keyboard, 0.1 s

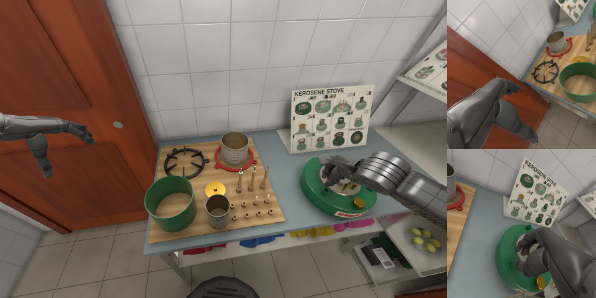R 349 482 335, -3 100 6, 36 -4 93, 15, tips 15 32 124, 24 62 126, 6 62 126, -10 40 66, -22 39 59. L -385 319 295, 0 100 1, -34 1 -94, 96, tips 15 12 123, 21 -106 124, 4 -106 125, -13 -107 122, -28 -104 102. Base. Head 5 45. Camera 633, 0 71 71, 100 0 0

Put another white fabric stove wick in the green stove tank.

R> a29 f4 s2 q5 l1
